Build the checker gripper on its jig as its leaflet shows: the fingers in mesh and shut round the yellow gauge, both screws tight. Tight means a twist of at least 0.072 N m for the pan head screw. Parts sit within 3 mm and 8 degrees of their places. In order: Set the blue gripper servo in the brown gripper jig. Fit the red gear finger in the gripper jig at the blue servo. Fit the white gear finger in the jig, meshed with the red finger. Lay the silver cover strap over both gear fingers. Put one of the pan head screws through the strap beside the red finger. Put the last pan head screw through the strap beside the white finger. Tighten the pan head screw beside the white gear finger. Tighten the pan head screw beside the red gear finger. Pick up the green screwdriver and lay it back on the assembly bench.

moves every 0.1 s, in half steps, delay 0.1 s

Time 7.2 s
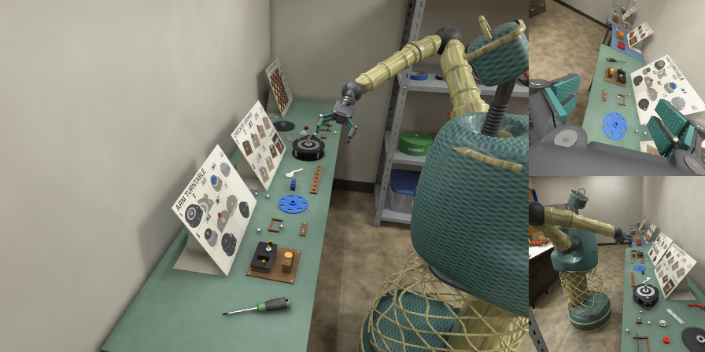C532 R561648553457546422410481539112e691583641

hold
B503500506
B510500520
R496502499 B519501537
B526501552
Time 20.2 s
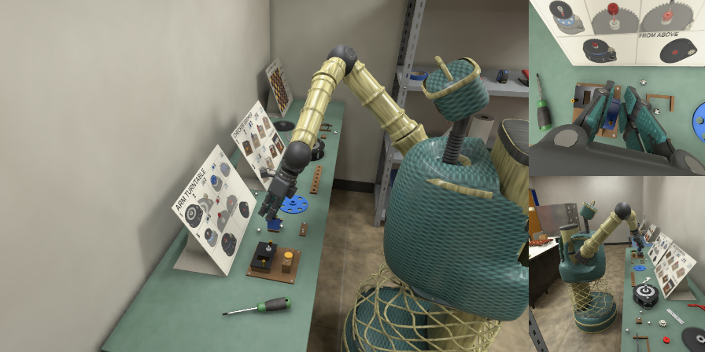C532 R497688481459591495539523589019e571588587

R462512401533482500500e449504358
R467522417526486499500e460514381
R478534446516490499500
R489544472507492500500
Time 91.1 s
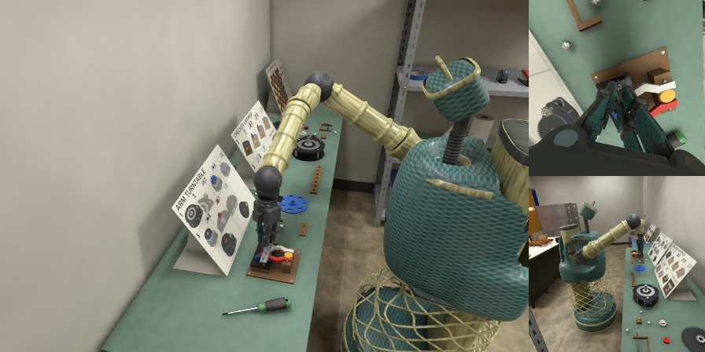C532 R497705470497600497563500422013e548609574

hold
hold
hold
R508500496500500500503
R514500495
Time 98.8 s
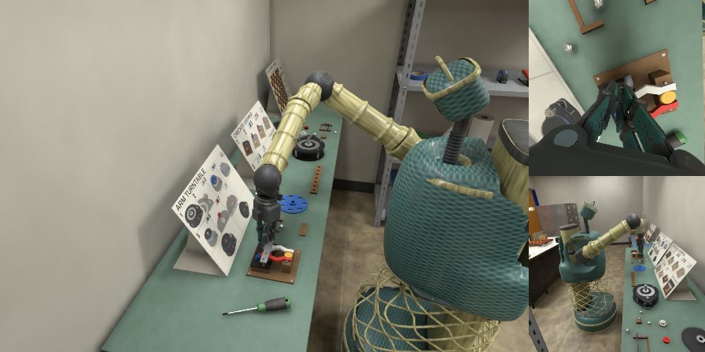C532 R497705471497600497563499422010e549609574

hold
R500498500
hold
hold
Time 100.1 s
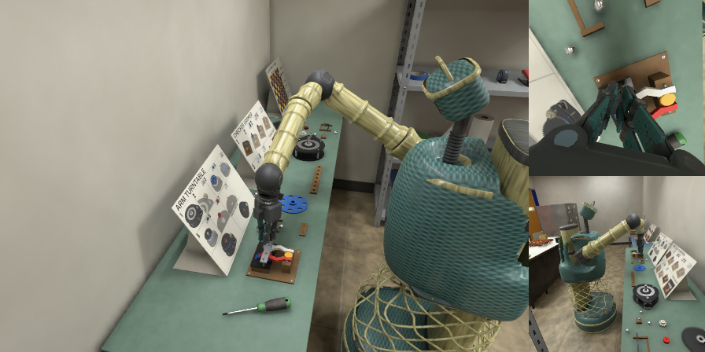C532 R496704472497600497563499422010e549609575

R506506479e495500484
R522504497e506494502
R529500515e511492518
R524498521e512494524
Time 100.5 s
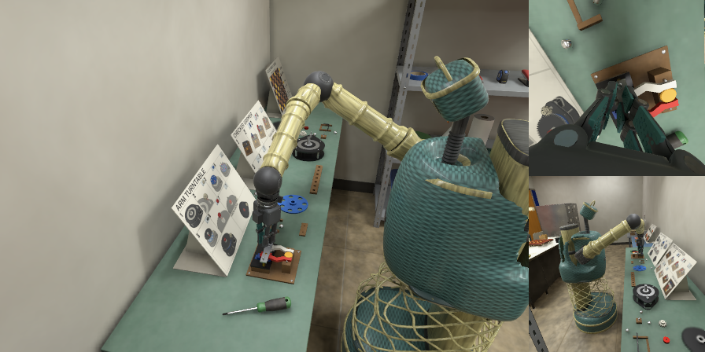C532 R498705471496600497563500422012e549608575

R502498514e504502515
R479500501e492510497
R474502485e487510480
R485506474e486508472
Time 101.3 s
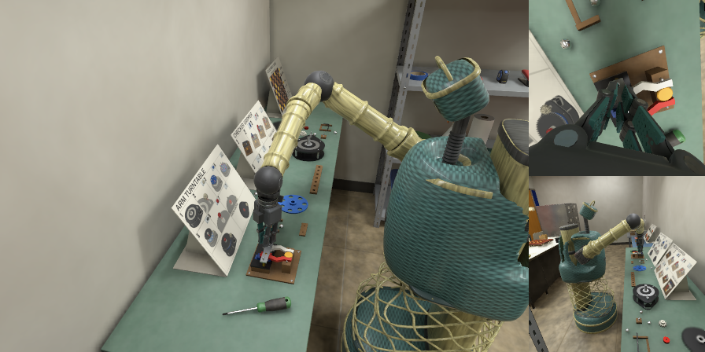C532 R498704470497600497563500422011e549608573

R497506520e502506517
R481506505e491512498
R475502483e487510480
R482506474e486508472
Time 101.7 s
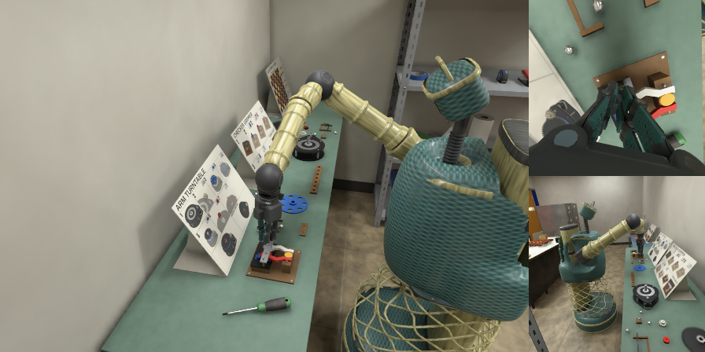C532 R496704471498600497563499422010e549609575

R505506481e495500484
R522502497e506490502
R529498515e513490520
R523498523e512494524
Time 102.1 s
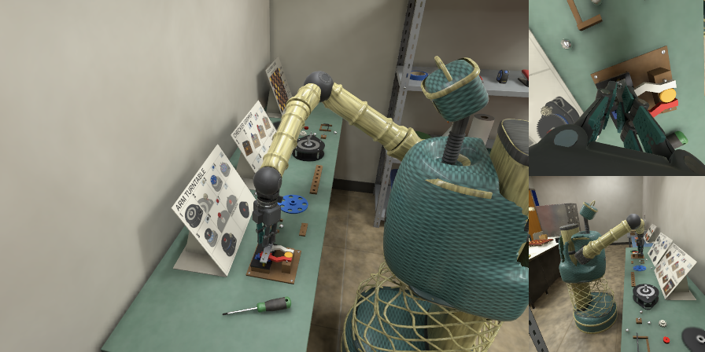C532 R497705470496600497563500422012e549608573

R504498515e504502515
R480498503e494508498
R474502485e487510480
R482506474e486508472
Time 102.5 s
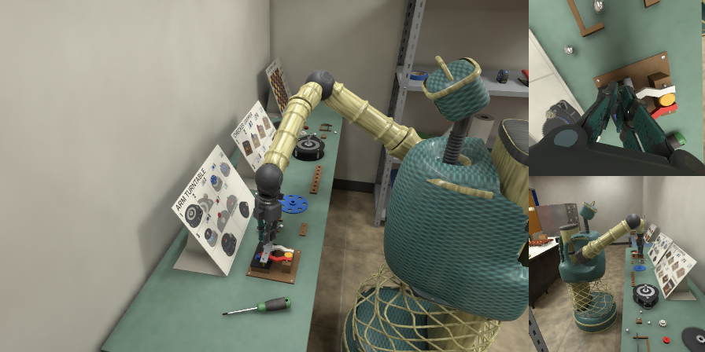C532 R497704472497600497563499422010e549608576

R504506478e495500484
R524504495e506492502
R531498516e513490520
R525498524e512494524
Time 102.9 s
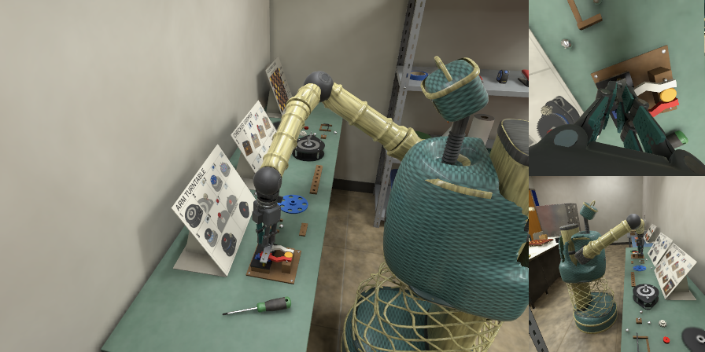C532 R498705471496600497563500422012e549608575

R502500514e504502515
R479500501e492508497
R474500485e487510480
R480500477e489506474
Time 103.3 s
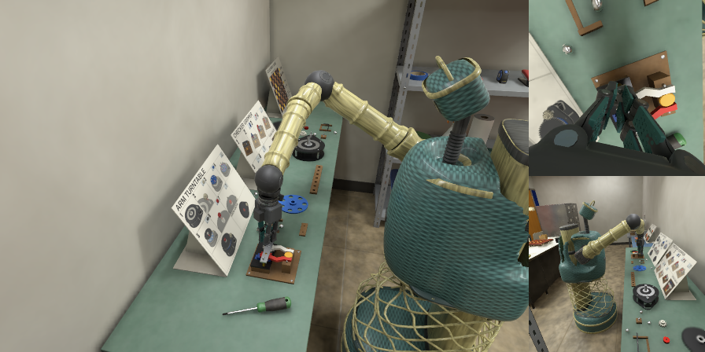C532 R496705471498600497563499422011e548609575

R502500484e499496484
R524498498e508488503
R531498516e511490518
R523500523e512494524
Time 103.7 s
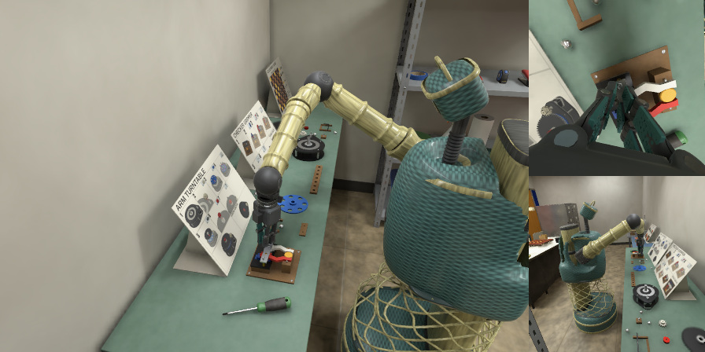C532 R498705471496600497563500422012e549608575

R504500515e503502512
R479498501e492510497
R472500484e487510480
R480500477e489506474
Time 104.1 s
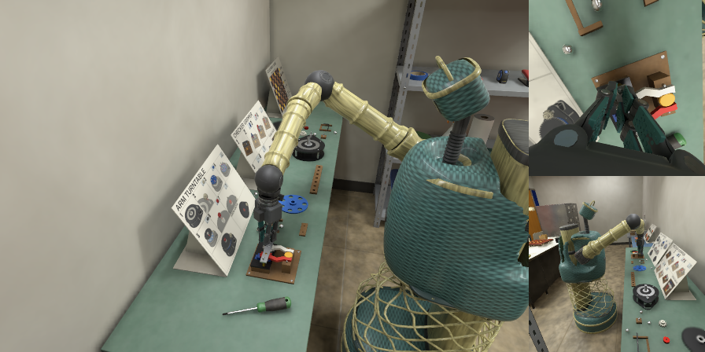C532 R496705471497600497563499422011e548609575

R504500485e498498486
R524500498e506492502
R529500515e511490518
R523500523e511494526
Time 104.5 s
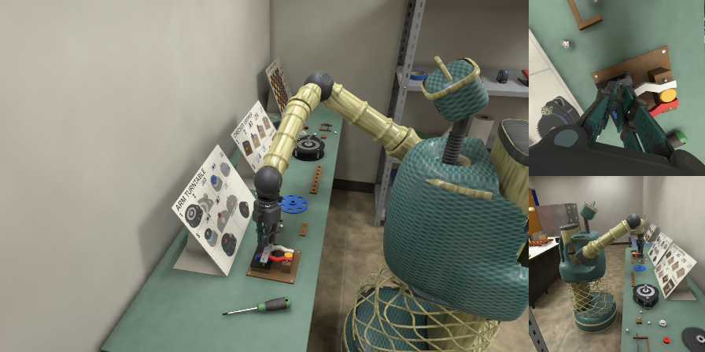C532 R498705471496600497563500422012e549608575

R504498515e502504514
R479498501e492510497
R474502485e487512480
R483506472e486508472
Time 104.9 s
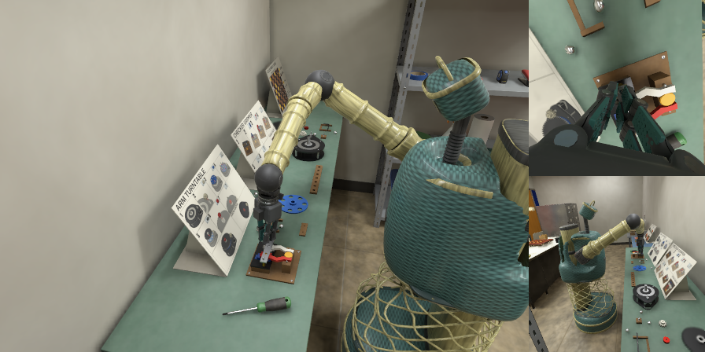C532 R496704472498600497563499422010e549609575

R504506478e495500484
R522504497e506492502
R531502516e513490520
R519506525e511496526
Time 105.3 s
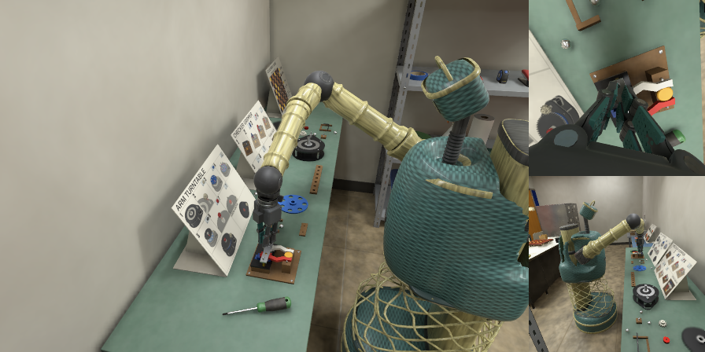C532 R499704470497600497563500422010e549608574

R494506521e502504517
R478506506e491512498
R476502485e487512480
R483506472e486508472
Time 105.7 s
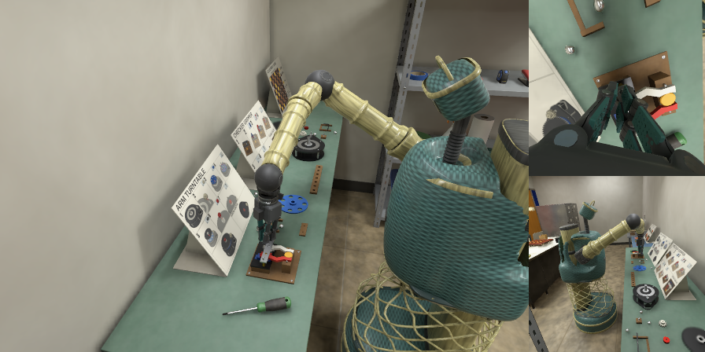C532 R496704472497600497563499422010e549609575

R503506480e495500484
R522504497e508490503
R531498516e513490520
R525498524e512494527
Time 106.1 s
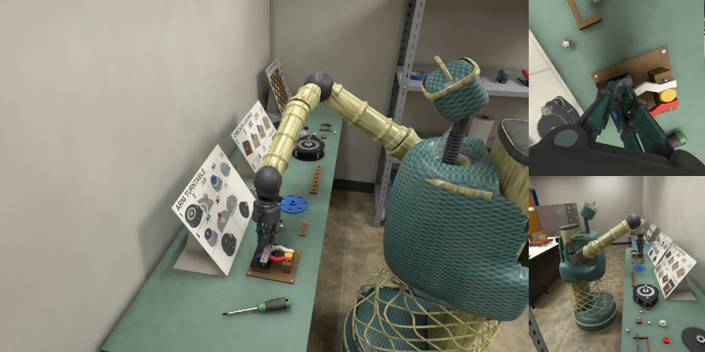C532 R498705471496600497563500422012e549608575

R502498514e504502515
R480498503e494510498
R480500490e490508487
R492506484e491506483
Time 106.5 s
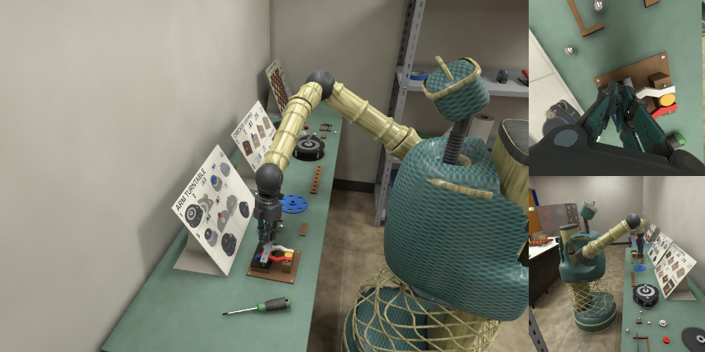C532 R497704472497600497563500422010e550608576

R499506484e495502486
Re499502494
hold
hold
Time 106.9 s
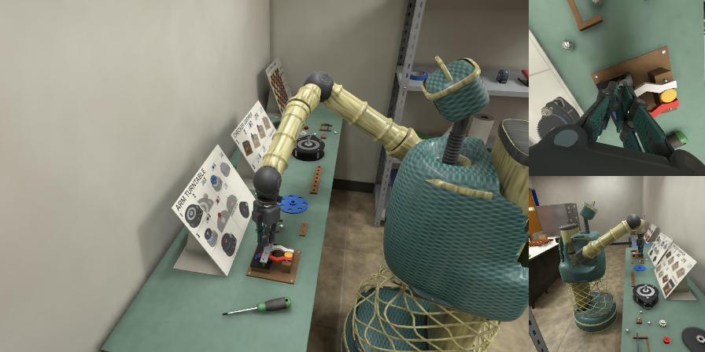C532 R496705470497600497563500422011e548609574

hold
R500498500500500500504
hold
hold
hold
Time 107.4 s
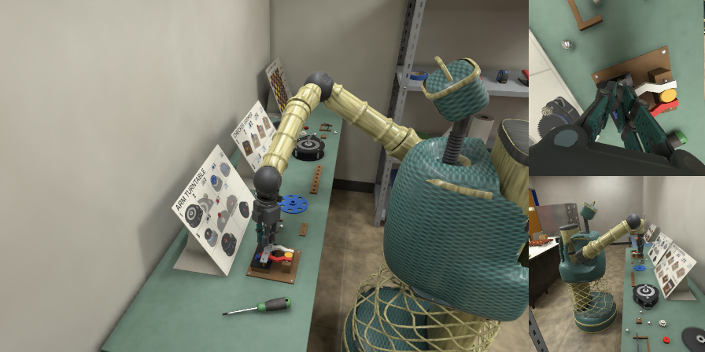C532 R496705470497600497563500422015e549609574

R500494497
R499482492
R494478475
R488482450e485502456
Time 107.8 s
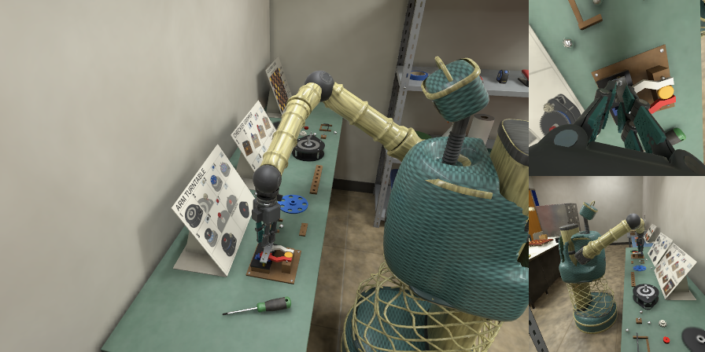C532 R496703469497600497563500422015e549608573

R485492431e479508439
R482498424e479510431
R485500431e481510435
R485498444e486510449
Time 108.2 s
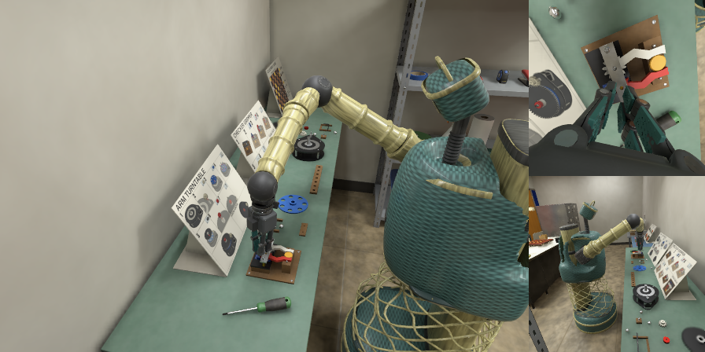C532 R492701453497600497563500422015e544610558

R490502460e491508463
R497506478e494506478
R499504492e498504493
R500502497
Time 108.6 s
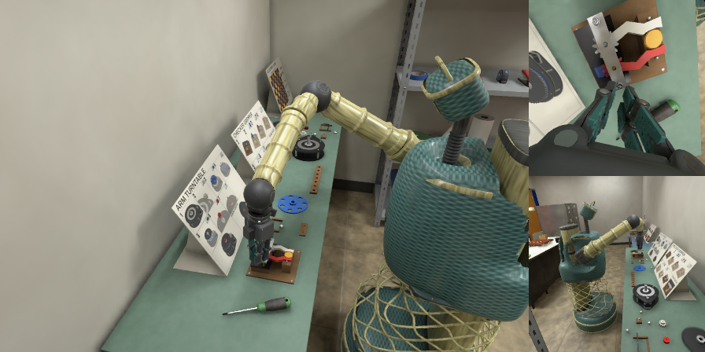C532 R491702447497600497563500422015e543611553

hold
hold
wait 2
R500502500
R499506502
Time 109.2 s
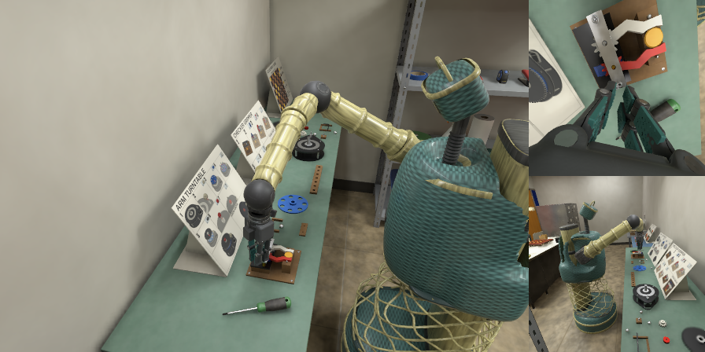C532 R491702447497600497563500422015e543611553

R500510503
R502510501
R500508500
R500506500
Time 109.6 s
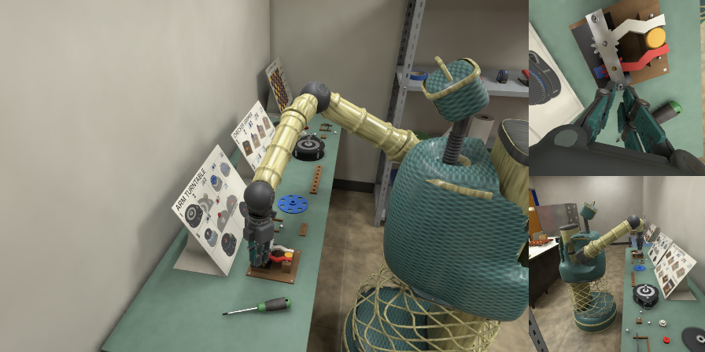C532 R491704447497600497563500422015e542612553

R500506500
R500504500
R500504500
hold
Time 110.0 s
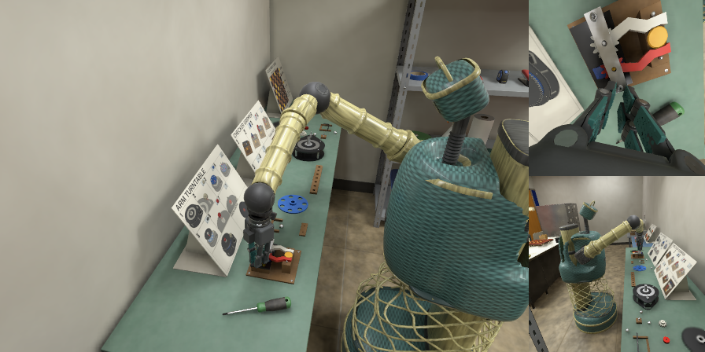C532 R491705447497600497563500422015e542612553

R500502500
R500502500
R500504500
hold
R500500500
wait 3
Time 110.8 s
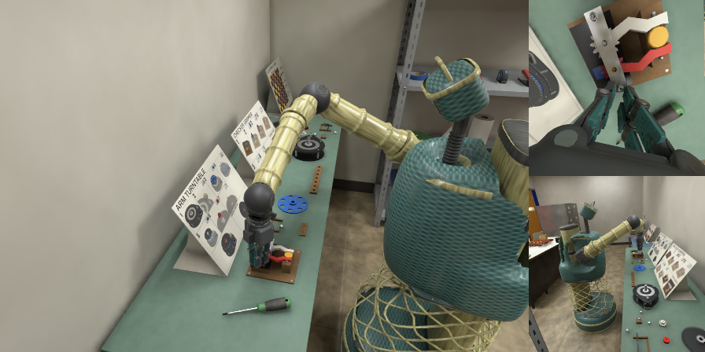C532 R491705447497600497563500422015e542612552

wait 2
R509500494502500501496
R518500493
R518500506
R518500519
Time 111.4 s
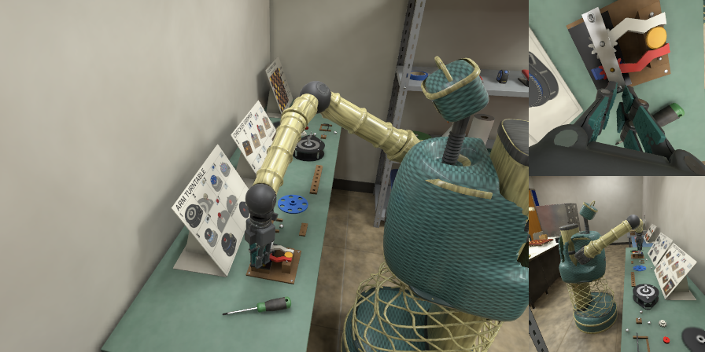C532 R492705447496600498563501422013e543610552

R502500517
R479500501
R472500484e488518486
R480500477
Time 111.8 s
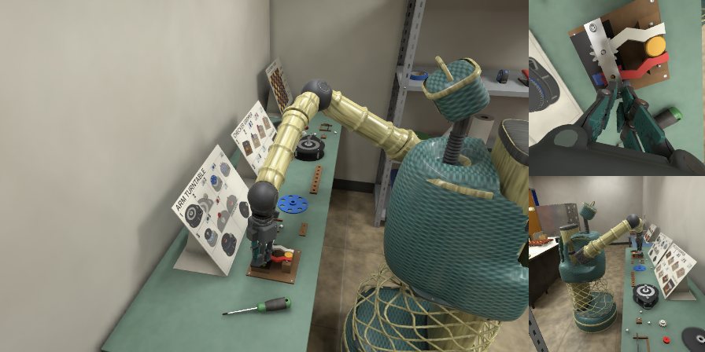C532 R491705448497600498563500422012e543612552

R502500484
R524500498
R529500515
R525500524
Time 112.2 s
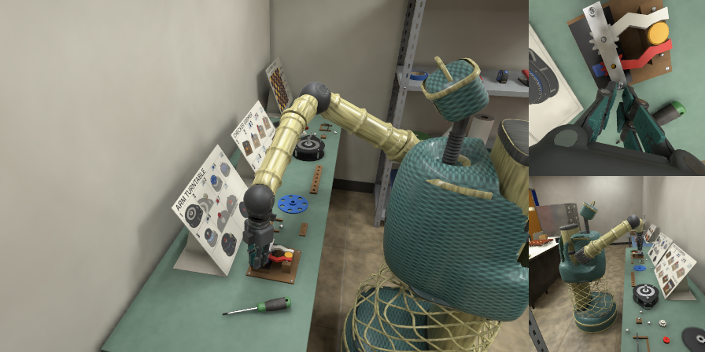C532 R491705447496600498563501422013e543610552

R501500516e499504517
R477500500e490516503
R472500484e489516484
R480502477e493510477
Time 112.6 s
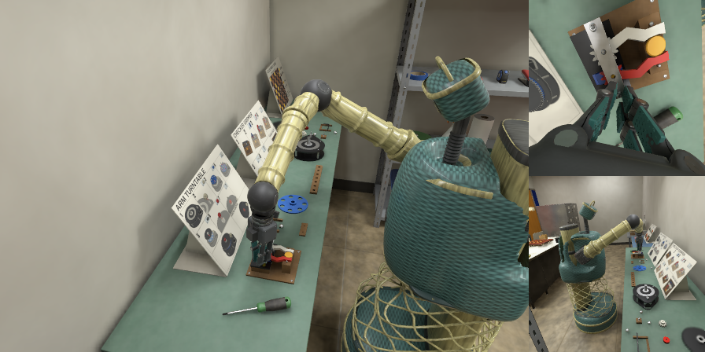C532 R492705449496600497563500422012e543611554

R502502484e500500487
R524502498e508488506
R531500516e510486520
R525500524e509490527
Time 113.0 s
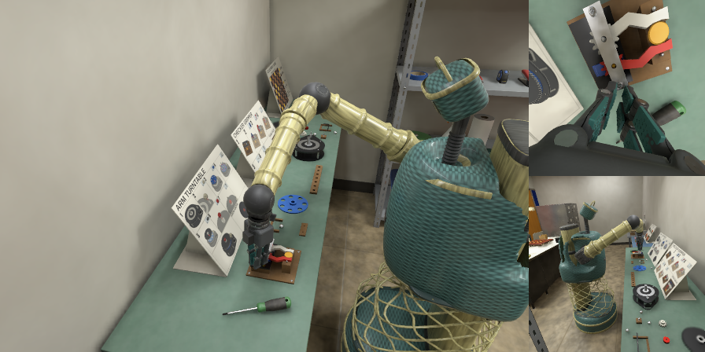C532 R491705447496600498563501422013e543611551

R501500516e501502516
R476500502
R472500484
R480502477
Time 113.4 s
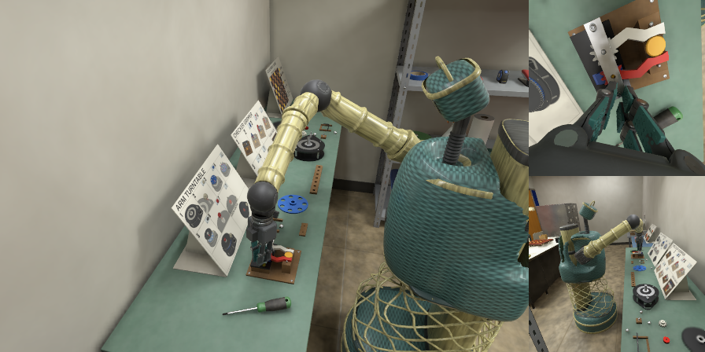C532 R491705448497600498563500422012e542612552

R504502485
R524500498
R529500515e507490523
R523500523e505496529
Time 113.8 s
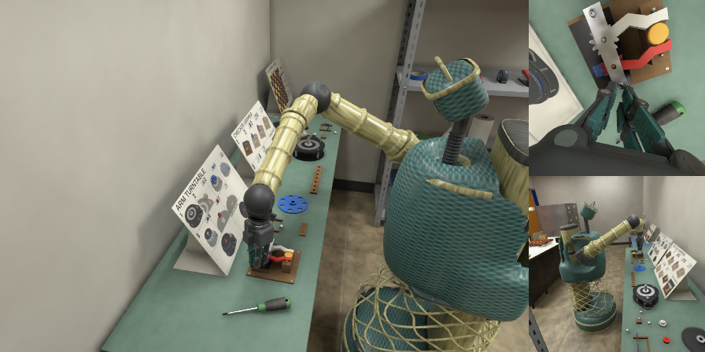C532 R491705447496600498563501422012e543611551

R499500514e499504517
R479500501
R474500485
R480500477
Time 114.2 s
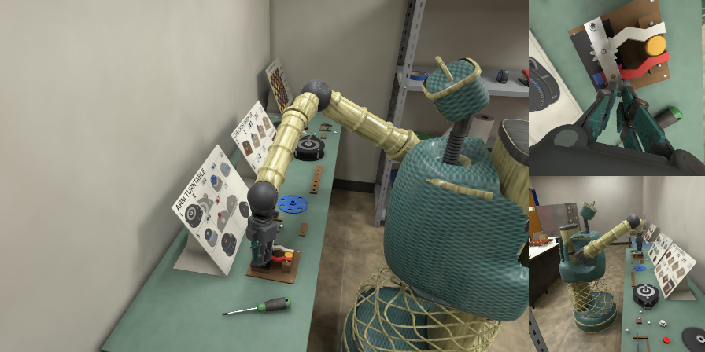C532 R492705449496600498563500422012e543611554

R502500484
R524500498
R531500516e507490523
R523500523e507496530
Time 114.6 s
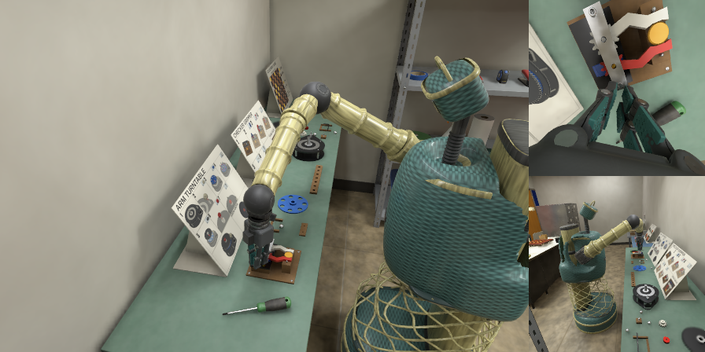C532 R492705447496600498563501422012e543610553

R499500514e501502516
R477500500e494510498
R472500484e491512483
R480500477e494508475
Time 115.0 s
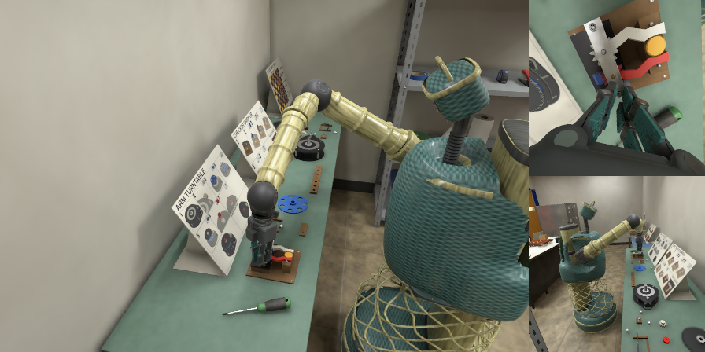C532 R491705448497600497563500422012e542612552

R504500485e501498486
R524500498e508488503
R529500515e510486520
R523500523e508490526
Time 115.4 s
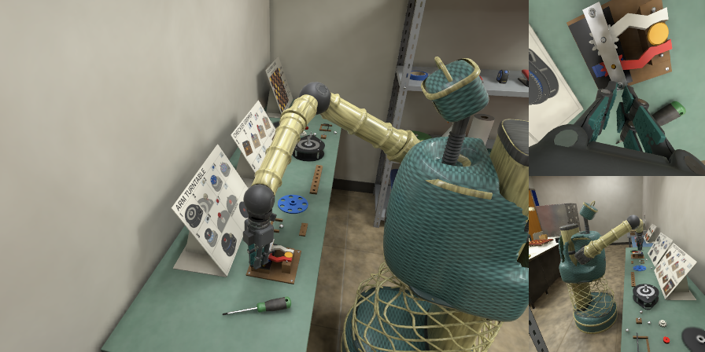C532 R491705447496600498563501422012e543611551

R501500516e501502516
R477500500
R472500484
R480500477
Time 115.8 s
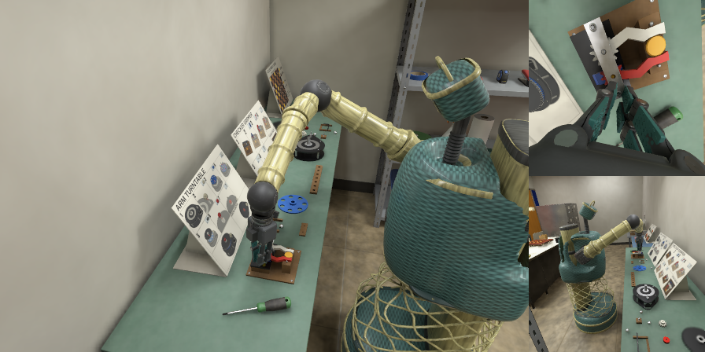C532 R491705448497600498563500422012e542612552

R504500485
R526500499
R529500515e507490523
R523500523e505496529
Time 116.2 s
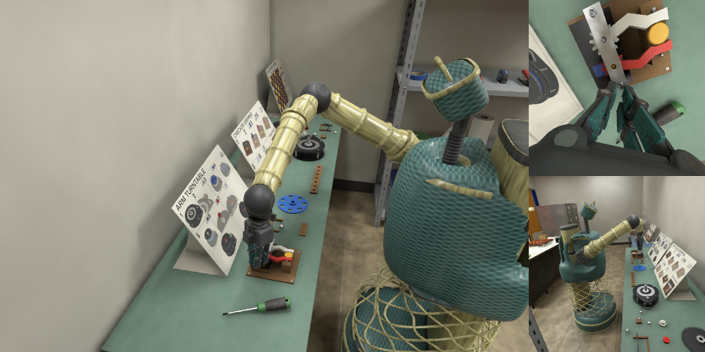C532 R491705447496600498563501422012e543611551

R501500516e499504517
R479500501e493512500
R472500484e491514483
R480500477e494510475
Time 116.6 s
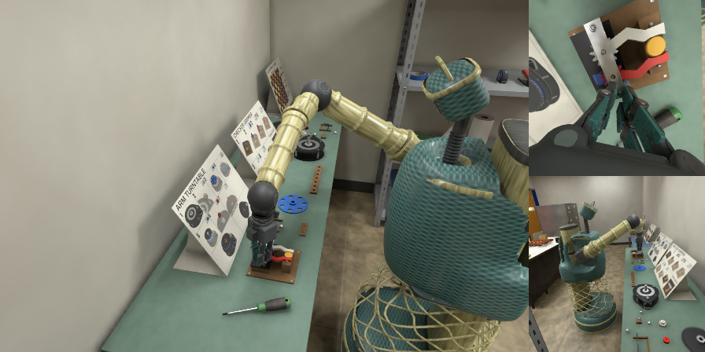C532 R492705449497600497563500422012e543611554

R504500485e500498487
R524500498e506488505
R529500515e510486520
R523500523e509492527
